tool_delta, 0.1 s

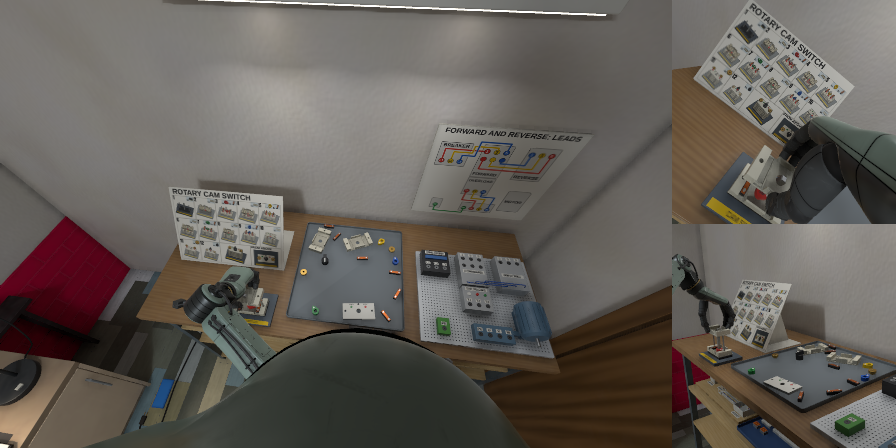R -303 841 364, 0 100 -1, 12 1 99, 51, tips 20 22 149, 27 92 150, 5 92 150, -16 86 145. Base. Camera 953, 0 79 61, 100 0 0

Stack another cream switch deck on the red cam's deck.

R500500503500500500485t501514498i500492499m500494499r500500500
